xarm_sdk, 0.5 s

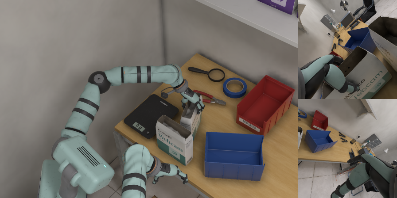R 465 41 331, 0 0 -100, 100 0 0, 81, tips 13 -10 103, 18 89 104, 3 89 105. L 593 473 160, -1 0 -100, -90 43 1, 48, tips 13 -8 105, 18 -68 105, 3 -68 105. Camera 445 -734 1674, -2 65 -76, 100 -6 -7
right.set_servo_cartesian([465.4, 41.0, 331.0, -179.8, 0.1, 90.1])
right.set_gripper_position(850)
right.move_thumb(12.6, -10.2, 103.3)
right.move_index(17.8, 89.0, 104.3)
right.move_middle(3.4, 89.5, 105.3)
left.set_servo_cartesian([592.7, 472.8, 160.2, 179.6, 0.0, -115.8])
left.set_gripper_position(508)
left.move_thumb(12.9, -7.6, 104.6)
left.move_index(18.2, -68.3, 105.3)
left.move_middle(3.5, -68.5, 105.5)

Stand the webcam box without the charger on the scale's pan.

right.set_servo_cartesian([465.3, 40.8, 331.1, -179.9, 0.0, 90.1])
left.set_servo_cartesian([588.5, 493.3, 193.6, 179.6, -0.1, -111.8])
left.set_gripper_position(352)
left.move_thumb(13.9, -32.6, 100.6)
left.move_index(16.9, -52.9, 103.3)
left.move_middle(3.5, -58.5, 103.5)
